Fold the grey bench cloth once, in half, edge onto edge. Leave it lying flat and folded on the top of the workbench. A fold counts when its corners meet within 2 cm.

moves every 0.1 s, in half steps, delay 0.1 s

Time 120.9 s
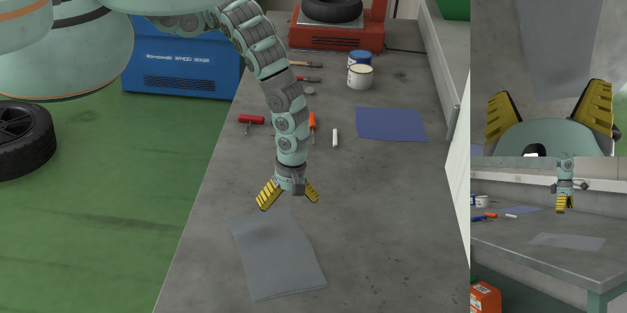C534 R534709509500600500404500471087e518621520

R468522497509500510460
R456540498510500514460e505536488
R455550503510498512500e501550504
R453554510507498508500e495554510
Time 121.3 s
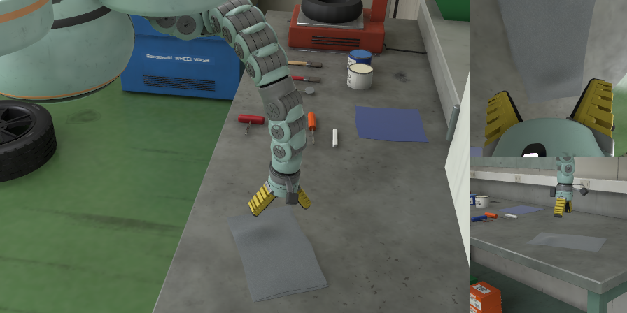C534 R528714508493600505404495471087e518625518

R457552508501500504460e487546514
R464548513498500499460e486540515
R470544517496500495460e484532511
R481536520495500491466e487528512
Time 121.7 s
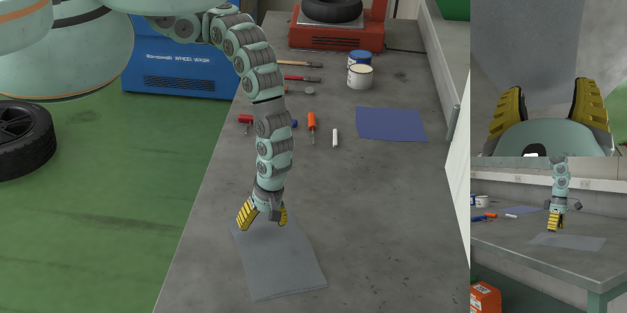C534 R519726510489599508405492470064e516636520

R492532521493500490500e491524526
R502526522493500492500e497522534
R510520526494500493500e504518536
R516512535494500493500e507512546
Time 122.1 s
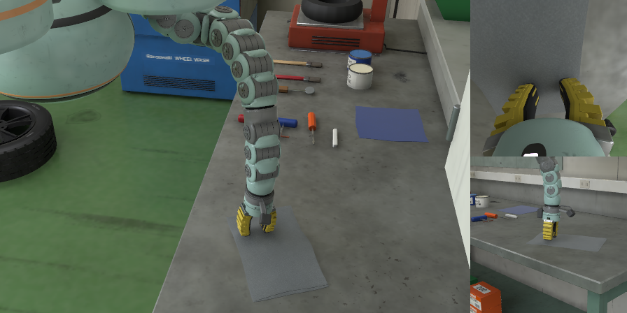C534 R516733515495600504405497470033e515642525

R523504543e511504553
R527500548e516502549
R529500548e517498545
R529500550e519498542
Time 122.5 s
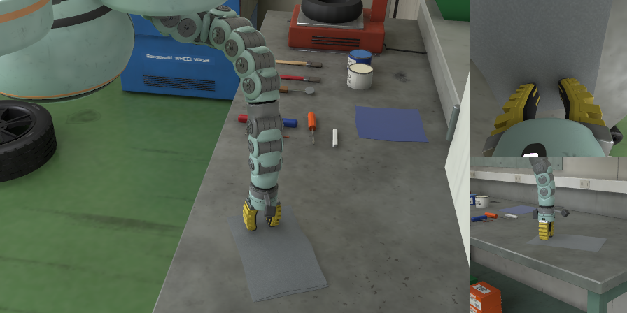C534 R521735524498600501404499471032e517643535

R527500544e518500539
R517500528e511502524
Re502500508
hold
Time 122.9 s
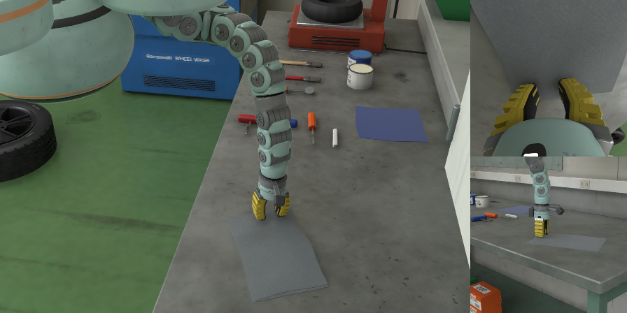C534 R526735533498600501404499471032e520643543

hold
R507476502506500505508
R514452504510500512538e504464501
R521434500514500519500e517454487
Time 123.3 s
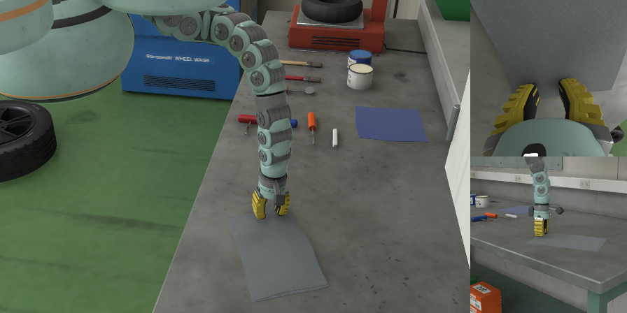C534 R526733533497600503404498471032e520642543

R522424489516500525540e527448471
R524416483516500527540e534446461
R523422479516500525540e534452459
R514452485511500516534e523472470
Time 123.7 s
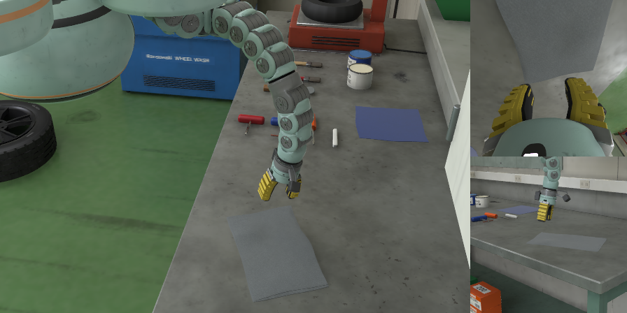C534 R531717532482597513406486469053e525630539

R504484493
hold
hold
R500498500
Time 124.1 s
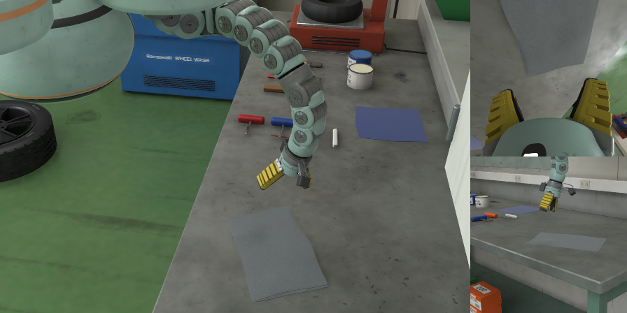C534 R533711530475595518407481469085e528627535

hold
hold
hold
hold
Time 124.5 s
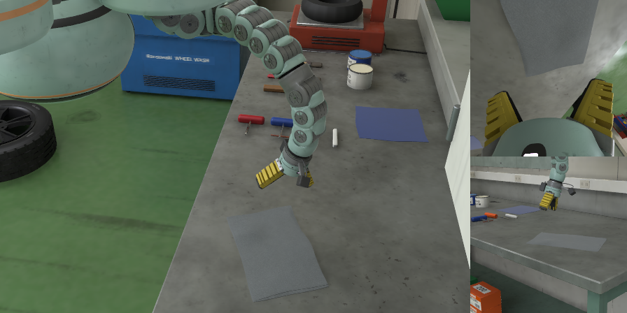C534 R533710530475595518407481468087e528627535

hold
hold
hold
hold
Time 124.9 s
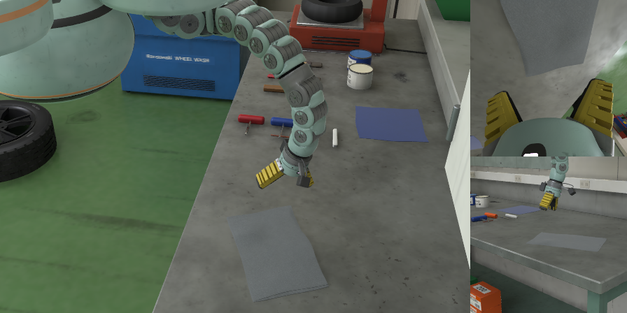C534 R533710530475595518407481468087e528627535

hold
hold
hold
hold
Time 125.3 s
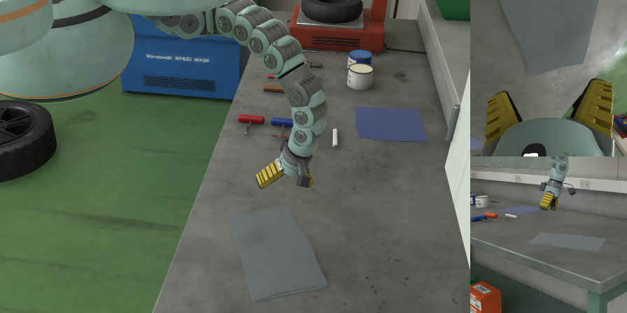C534 R533710530475595518407481468087e528627535

done
